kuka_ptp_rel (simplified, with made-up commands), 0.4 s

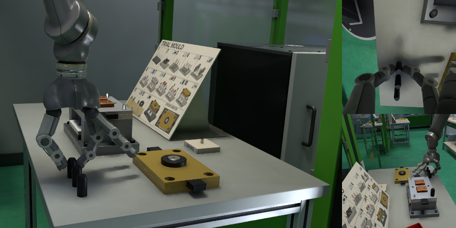R joints 50 40 -4 117 0 27 -57, 341 -379 41, 0 0 -100, 99 -15 0, 18, tips 0 -22 176, 30 124 157, 0 19 178, -30 124 157. Torso joints 809. Camera 41 -1190 340, 55 81 -22, 83 -55 5

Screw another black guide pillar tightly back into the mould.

PTP_REL {A1 -0.31, A2 -2.20, A3 -0.36, A4 0.47, A5 -0.74, A6 2.01, A7 -0.32}
GRIP(0.0)
SET_thumb({thumb_x 0.0, thumb_y 16.1, thumb_z -7.8})
SET_index({index_x 0.0, index_y -7.5, index_z 6.7})
SET_middle({middle_x 0.0, middle_y -24.8, middle_z -13.0})
SET_ring({ring_x 0.0, ring_y -6.1, ring_z 5.6})
